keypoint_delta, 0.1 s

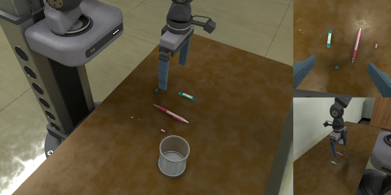R 89 546 598, 0 100 0, -52 0 -85, 128. Camera 1145, 0 74 67, 100 0 0

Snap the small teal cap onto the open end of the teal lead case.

R495547513503499499501501501
